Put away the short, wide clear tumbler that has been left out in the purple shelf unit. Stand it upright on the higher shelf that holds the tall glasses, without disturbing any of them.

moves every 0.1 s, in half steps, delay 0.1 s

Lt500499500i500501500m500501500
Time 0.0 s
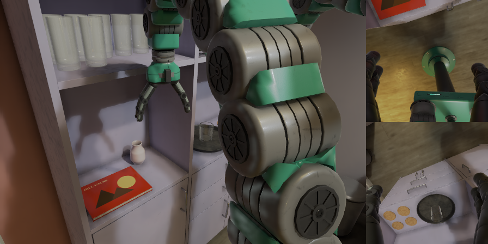C527 R587571445500600500408500462126t500425646i512574647m488574647e611495387 L488571404500600500592500538126t500575645i512426647m488426647e511495346

L507504504502502501500t500494500i500506500m500506500
L517510514503504502500t500488500i500512500m500512500
L530518523508508503500t500491500i500506500m500506500
L540524529512510503500t500491502i500506502m500506502
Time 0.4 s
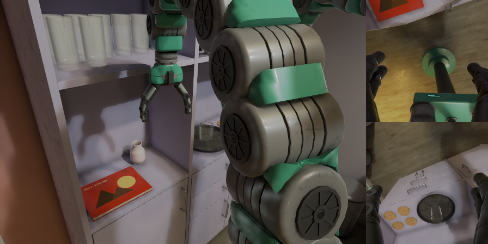C527 R587571445500600500408500462126t500425646i512574647m488574647e611495387 L492573407499600503594500535112t500565646i512436647m488436647e514495346

L553532536516514506500t500503500i500501500m500501500
L567540544518516505500t500500499i500503499m500503499
L575542550519518503500
L579548551521520504500t500497500i500500499m500500499
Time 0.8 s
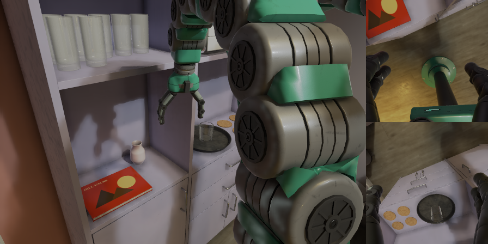C527 R587571445500600500408500462126t500425646i512574647m488574647e611495387 L505581416496599515597500525108t500564646i512439647m488439647e523497346

L583548553521520504500t500484502i500511502m500511502
L583550553522518503500t500499500i500501500m500501500
L579550558522518503500t500494501i500506501m500506501
L577550561523518501500t500507498i500495499m500495499
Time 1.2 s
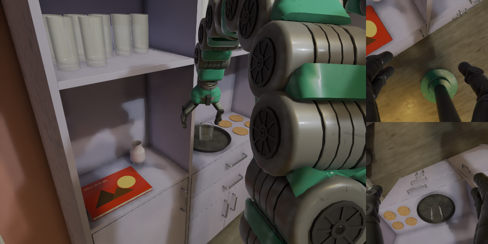C527 R587571445500600500408500462126t500425646i512574647m488574647e611495387 L523592428496595530599501511098t500558647i512443647m488443647e533501349

L573552563523516501500t500504499
L568552567524514499500i500496499m500496499
L562554573524512499500
L554556577524510499500
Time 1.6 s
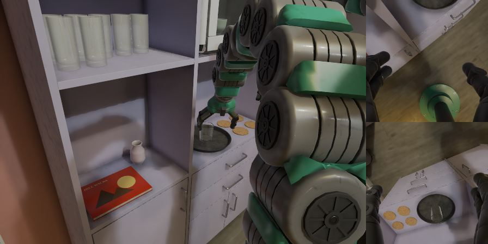C527 R587571445500600500408500462126t500425646i512574647m488574647e611495387 L538603443499590545600500501105t500561646i512439647m488439647e540509357

L541556583524508499500
L530556588526506498500
L518558592526504498500
L510556593524502499500
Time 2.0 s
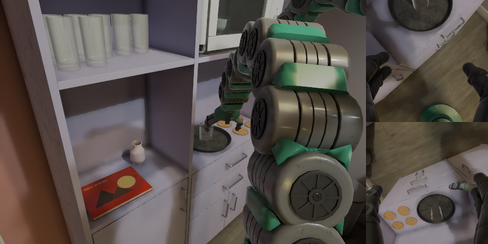C527 R587571445500600500408500462126t500425646i512574647m488574647e611495387 L545614462502581558600500496105t500562646i512439646m488439646e543520371

L500556594524500499500
L492554595524498499500
L484556595524496499500
L480554595523496498500
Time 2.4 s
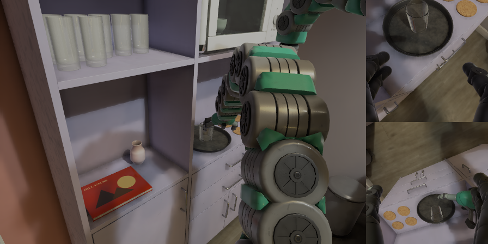C527 R587571445500600500408500462126t500425646i512574647m488574647e611495387 L544624480502573568600500496105t500562646i512439646m488439646e542531382

L477552593522496500500
L475548584519496501500
L477544574517498499500
L481536562514498500500
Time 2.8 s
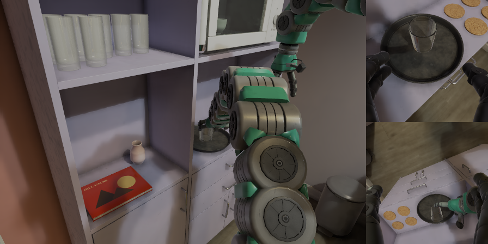C527 R587571445500600500408500462126t500425646i512574647m488574647e611495387 L540634500501564577600500499105t500562646i512439646m488439646e539547396

L485530548510498499500
L492522538507498500500
L494516523
L496506509
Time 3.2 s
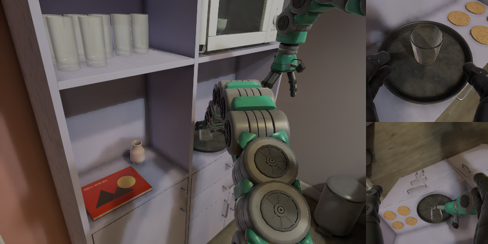C527 R587571445500600500408500462126t500425646i512574647m488574647e611495387 L537641510500559581600500500105t500562646i512439646m488439646e537559405

hold
hold
L497502501
L499508509
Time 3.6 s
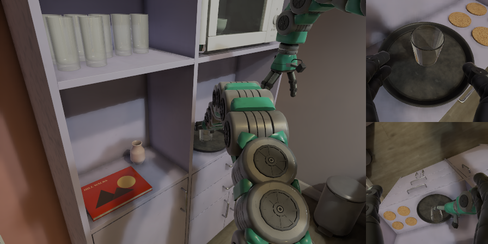C527 R587571445500600500408500462126t500425646i512574647m488574647e611495387 L537641510500559581600500500105t500562646i512439646m488439646e537560405

L499514519
L501524532
L499530540t500499500i500501500m500501500
L498534549i500502500m500502500
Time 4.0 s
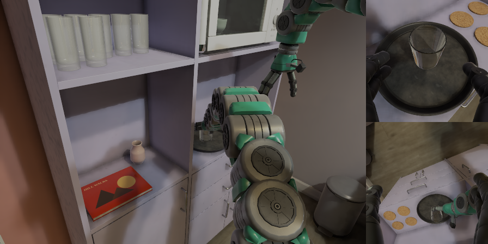C527 R587571445500600500408500462126t500425646i512574647m488574647e611495387 L537645515500559581600500500105t500562646i512439646m488439646e537563408

L500536550t500497500i500503500m500503500
L501536549t500497501i500503501m500503501
L504532544t500491501i500507501m500507501
L500528536t500497500i500503500m500503500e496548524
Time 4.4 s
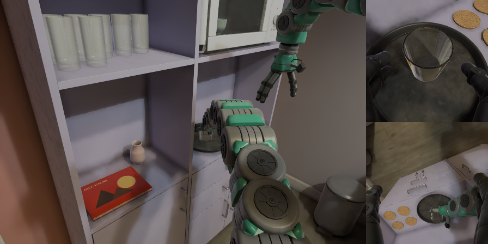C527 R587571445500600500408500462126t500425646i512574647m488574647e611495387 L538651526500559581600500500099t500559646i512442647m488442647e537575415

L502524530t500497500i500504500m500504500
L502516523t500503499i500499499m500499499
R500500500 L502514516t500498500i500503500m500503500
L499506509t500501500i500499500m500499500
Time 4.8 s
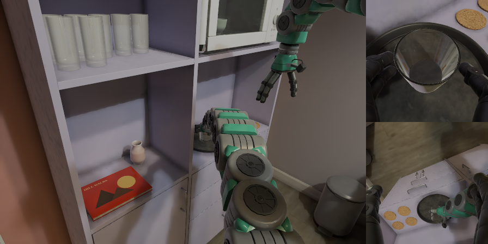C527 R587571445500600500408500462126t500425646i512574647m488574647e611495387 L537656532500559581600500500093t500556646i512446647m488446647e537585420

R500500500 Lt500501500
Li500498500m500498500
R500500500 Lt500495500i500504500m500504500
L500498500
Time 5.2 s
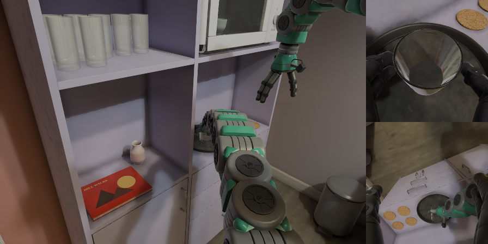C527 R587571445500600500408500462126t500425646i512574647m488574647e611495387 L537657533500559581600500500092t500556646i512446647m488446647e537586420

R500500500
Li500505500m500505500
hold
Lt500498500i500505500m500505500
L500500500i500505500m500505500
Lt500497500i500505500m500505500
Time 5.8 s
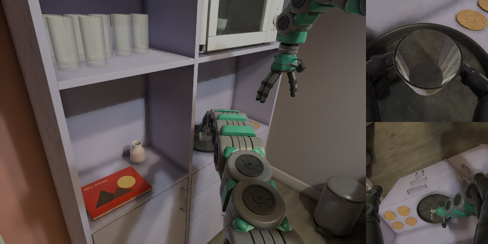C527 R587571445500600500408500462126t500425646i512574647m488574647e611495387 L537657533500559581600500500080t500550646i512453647m488453647e537586420

Lt500497500i500505500m500505500
Lt500496500i500505500m500505500
Li500499500m500505500
Lt500501500i500501500m500501500
Lt500493499i500506499m500505499
Lt500485499i500513499m500511499
Lt500479497i500516498m500516498
hold
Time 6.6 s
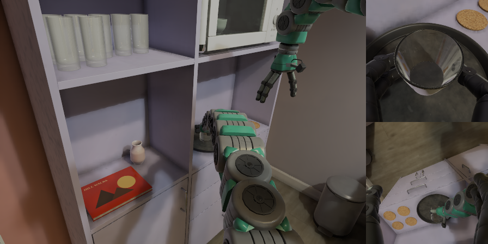C527 R587571445500600500408500462126t500425646i512574647m488574647e611495387 L537657533500559581600500500069t500545646i512459647m488460647e537586420

Lt500478497i500518498m500518498
hold
L500498500t500479497
L500496500
L500490500
L500480500
L500472500
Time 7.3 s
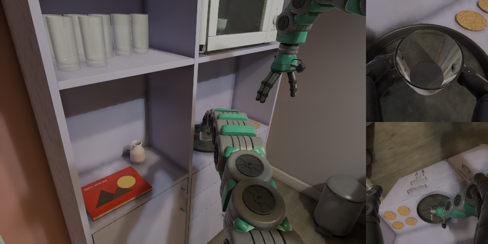C527 R587571445500600500408500462126t500425646i512574647m488574647e611495387 L537655533500559581600500500069t500545646i512459647m488460647e537585420

L500466500
L500466500
L500470500
L500480500
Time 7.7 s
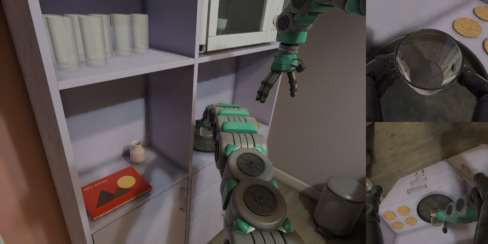C527 R587571445500600500408500462126t500425646i512574647m488574647e611495387 L537648533500559581600500500069t500545646i512459647m488460647e537580419

L500490500
hold
hold
L501488491
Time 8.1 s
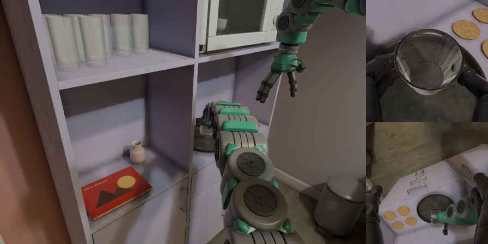C527 R587571445500600500408500462126t500425646i512574647m488574647e611495387 L537647533500559581600500500069t500545646i512459647m488460647e537579419

L503476478
L507466464
L512464453500502500500
L518458437
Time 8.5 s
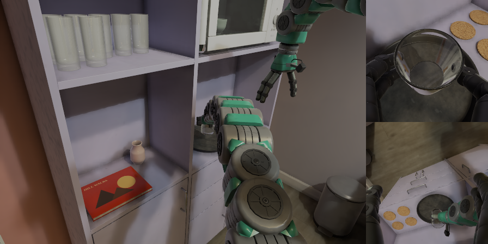C527 R587571445500600500408500462126t500425646i512574647m488574647e611495387 L539641526500558582600500499069t500545646i512459647m488460647e538569414

L518452423497502501500
L519450414
L520444412498504499500
L515442409
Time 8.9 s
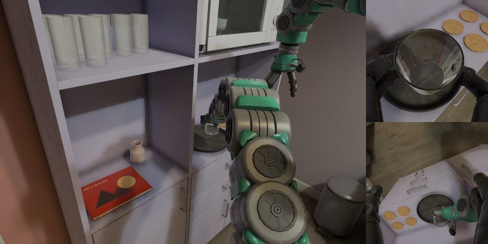C527 R587571445500600500408500462126t500425646i512574647m488574647e611495387 L542630508502558582600500498069t500545646i512459647m488460647e540551400

L514442411
L507438413
L505432414497502501500
L500430418
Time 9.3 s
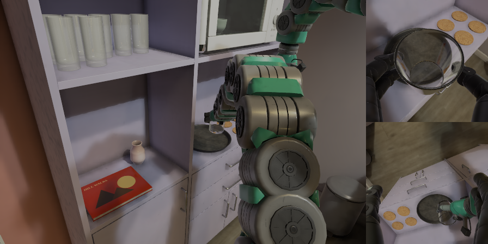C527 R587571445500600500408500462126t500425646i512574647m488574647e611495387 L544616489503557582600500497069t500545646i512459647m488460647e541535384

L496428420
L492420425
L491422424496498499500
L489418430
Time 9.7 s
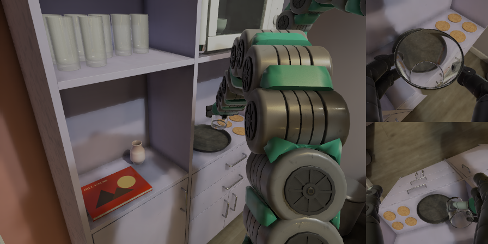C527 R587571445500600500408500462126t500425646i512574647m488574647e611495387 L543601472502558581600500497069t500545646i512459647m488460647e539520366

L487414433498498499500
L485414437498498499500
L482410437497496501500
L481410442
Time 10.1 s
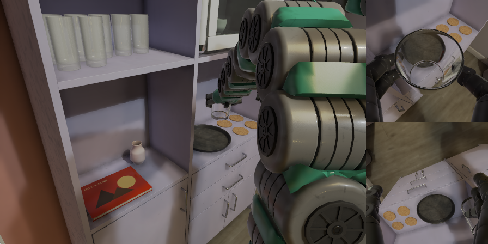C527 R587571445500600500408500462126t500425646i512574647m488574647e611495387 L540585460501558581600500498069t500545646i512459647m488460647e538511352

L482406445500498500500
L480408448498496499500
L477402451
L475404454497494501500
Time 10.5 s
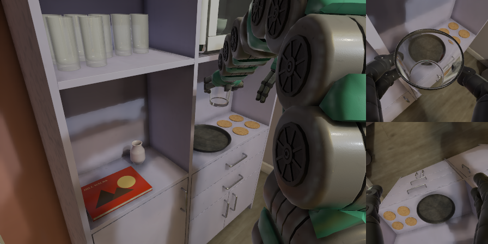C527 R587571445500600500408500462126t500425646i512574647m488574647e611495387 L536565448499558581600500501069t500545646i512459647m488460647e538500335

L474402456499494502500
L470400458500494500500
L467402463500492500500
L459406468500490500500
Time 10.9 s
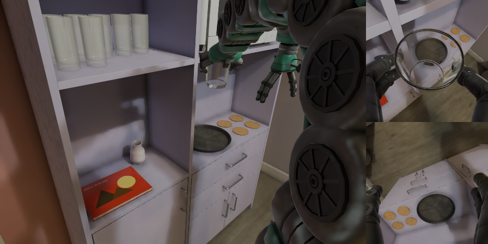C527 R587571445500600500408500462126t500425646i512574647m488574647e611495387 L529544439496559581600500505069t500545646i512459647m488460647e538492321

L453404473500490500500
L440412482500488500500
L430418494500486500500
L417438512500484500500e472486524
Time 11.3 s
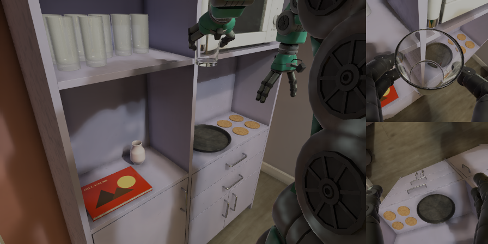C527 R587571445500600500408500462126t500425646i512574647m488574647e611495387 L516523434488559580599500515069t500545646i512459647m488460647e536486316

L411456529502484501500e465494542
L409482543500484500500e464504558
L412492549502486501500e463510562
L421504553502488501500e463514562
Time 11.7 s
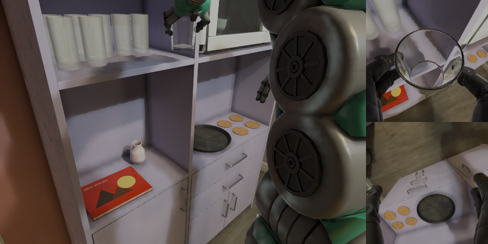C527 R587571445500600500408500462126t500425646i512574647m488574647e611495387 L496517442480560578597500525068t500545646i512459647m488460647e527486327

L433512549502490501500
L447514544502492501500
L460514538
L474514528
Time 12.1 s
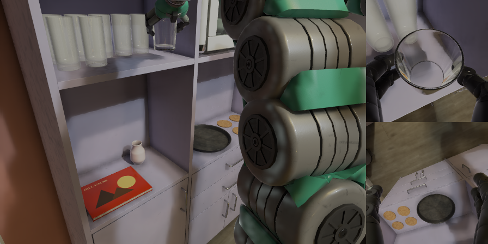C527 R587571445500600500408500462126t500425646i512574647m488574647e611495387 L485519451476560577595500530068t500545646i512459647m488460647e522488337

L484514521502498501500
L492508512
hold
hold
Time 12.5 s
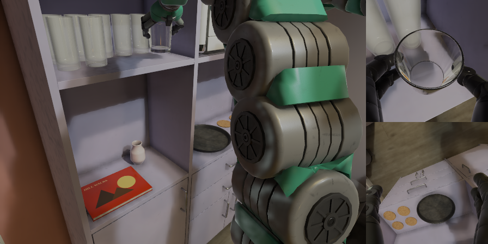C527 R587571445500600500408500462126t500425646i512574647m488574647e611495387 L482522455475559577595500531068t500545646i512459647m488460647e519490342

hold
L500508500
L500518500
L500524500
L500522500
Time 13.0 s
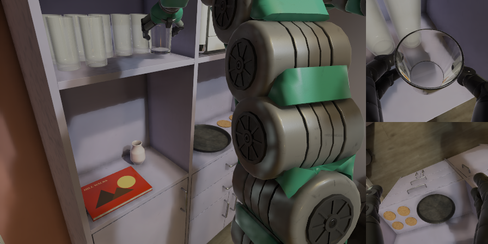C527 R587571445500600500408500462126t500425646i512574647m488574647e611495387 L482524455475559577595500531068t500545646i512459647m488460647e519491341

L500518500
L501512498
L501508498
L500506500
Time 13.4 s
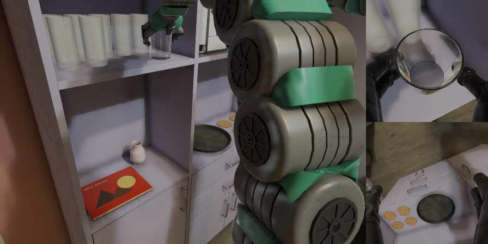C527 R587571445500600500408500462126t500425646i512574647m488574647e611495387 L482528455475559577595500531068t500545646i512459647m488460647e520492341

L500506500
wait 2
L500508500t500484498i500513498m500513498
Lt500495500i500504500m500504500
Lt500501500i500499500m500499500
Lt500501500i500499500m500499500
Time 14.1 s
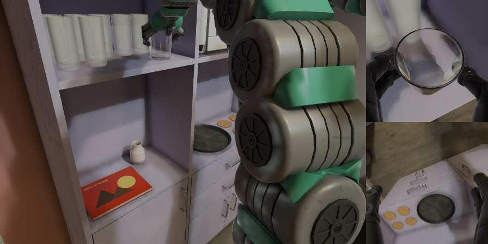C527 R587571445500600500408500462126t500425646i512574647m488574647e611495387 L482528455475558577595500531070t500546645i512458647m488459647e520492341

Lt500502500i500498500m500498500
Lt500502500i500498500m500498500
Lt500505500i500493500m500493500
Lt500510500i500489500m500487500
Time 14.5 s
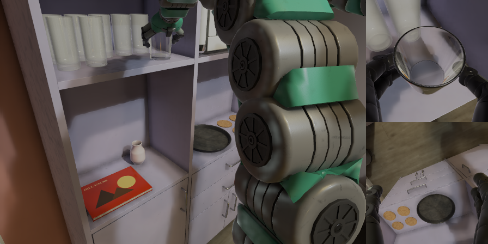C527 R587571445500600500408500462126t500425646i512574647m488574647e611495387 L482529455475559577595500531075t500548645i512456647m488457647e520492341

Lt500507500
hold
hold
hold
hold
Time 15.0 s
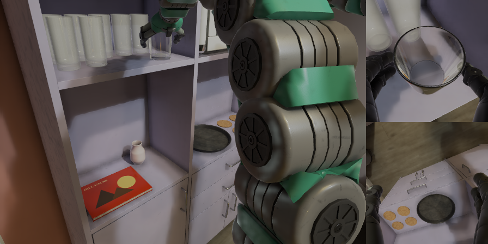C527 R587571445500600500408500462126t500425646i512574647m488574647e611495387 L482529455475559577595500531093t500556646i512446647m488445647e520492341

hold
Lt500502500i500497500m500498500
L504498491t500506500i500494500m500494500
L508496477m500495500
L511492462
L512490450
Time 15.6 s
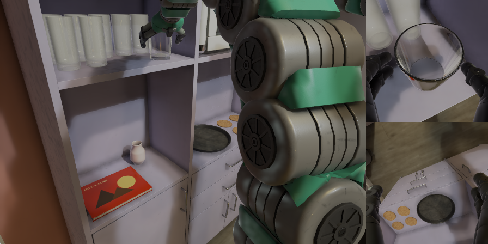C527 R587571445500600500408500462126t500425646i512574647m488574647e611495387 L483529451475559577595500531103t500561646i512441647m488440647e521490336

L513488437500498500500
L516492426
L521490415498498499500
L522488409
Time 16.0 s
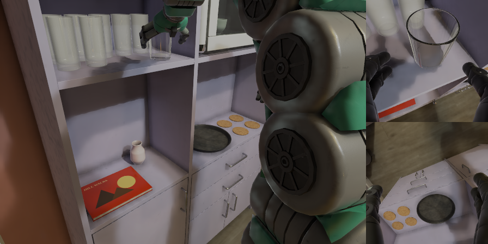C527 R587571445500600500408500462126t500425646i512574647m488574647e611495387 L486527439474558577595500532104t500562646i512440647m488440647e525488325

L522488409
L522488416497498501500
L524488427
L523488443497500498500
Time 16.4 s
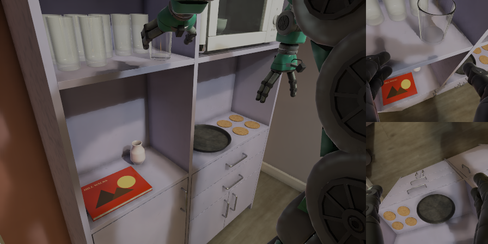C527 R587571445500600500408500462126t500425646i512574647m488574647e611495387 L491524418472557577594500534104t500562646i512440647m488440647e533486303

L521486476497504498500
L518488505
L511494512498504499500
L504496505500502500500
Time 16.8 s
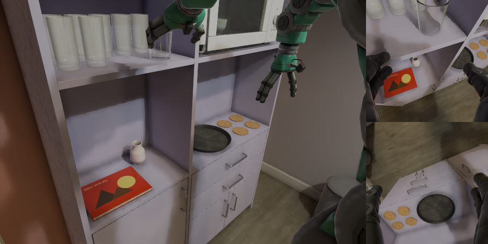C527 R587571445500600500408500462126t500425646i512574647m488574647e611495387 L495522414474559577595500532104t500562646i512440647m488440647e534485301

hold
hold
hold
hold
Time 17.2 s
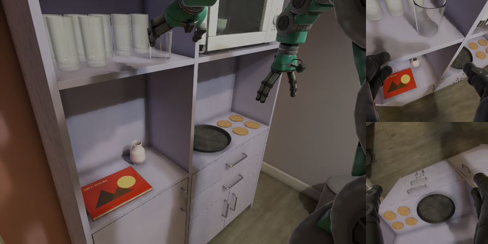C527 R587571445500600500408500462126t500425646i512574647m488574647e611495387 L495521414475559577595500531104t500562646i512440647m488440647e534485301

hold
hold
hold
hold
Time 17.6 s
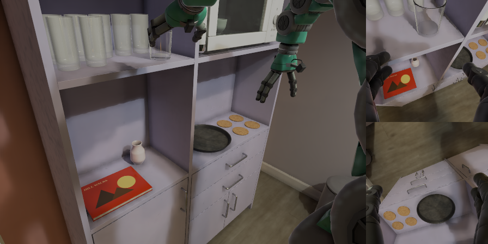C527 R587571445500600500408500462126t500425646i512574647m488574647e611495387 L495521414475559577595500531104t500562646i512440647m488440647e534485301

hold
hold
hold
hold
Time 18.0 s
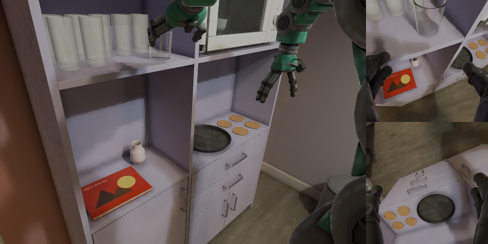C527 R587571445500600500408500462126t500425646i512574647m488574647e611495387 L495521414475559577595500531104t500562646i512440647m488440647e534485301

done
